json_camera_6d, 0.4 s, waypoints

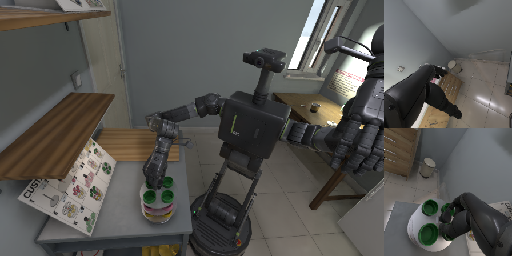R -134 222 704, -9 82 56, -34 50 -79, 21, tips 17 21 125, 15 70 125, 7 45 69, -10 41 63, -21 40 56. L 298 39 355, -9 83 56, 55 -42 72, 96, tips 15 12 123, 21 -106 124, 4 -106 125, -13 -107 122, -28 -104 102. Base. Camera 783, 9 -82 -56
{"right": {"position": [-0.134, 0.222, 0.704], "rotation": [0.934, 0.266, -0.237, -0.345, 0.505, -0.792], "gripper": 0.021, "thumb": [0.017, 0.021, 0.125], "index": [0.015, 0.070, 0.125], "middle": [0.007, 0.045, 0.069], "ring": [-0.010, 0.041, 0.063], "little": [-0.021, 0.040, 0.056]}, "left": {"position": [0.298, 0.039, 0.355], "rotation": [-0.828, -0.371, 0.421, 0.554, -0.424, 0.716], "gripper": 0.096, "thumb": [0.015, 0.012, 0.123], "index": [0.021, -0.106, 0.124], "middle": [0.004, -0.106, 0.125], "ring": [-0.013, -0.107, 0.122], "little": [-0.028, -0.104, 0.102]}, "base": [0.000, 0.000, 0.000]}

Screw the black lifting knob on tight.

{"right": {"position": [-0.134, 0.223, 0.705], "rotation": [0.934, 0.267, -0.237, -0.345, 0.505, -0.791], "gripper": 0.008, "thumb": [-0.002, 0.031, 0.124], "index": [0.034, 0.061, 0.125], "middle": [0.007, 0.045, 0.068], "ring": [-0.010, 0.041, 0.062], "little": [-0.022, 0.040, 0.057]}, "left": {"position": [0.298, 0.039, 0.355], "rotation": [-0.828, -0.370, 0.422, 0.554, -0.423, 0.717], "gripper": 0.096, "thumb": [0.015, 0.012, 0.123], "index": [0.021, -0.106, 0.124], "middle": [0.004, -0.106, 0.125], "ring": [-0.013, -0.107, 0.122], "little": [-0.028, -0.104, 0.102]}, "base": [0.000, 0.000, 0.000]}
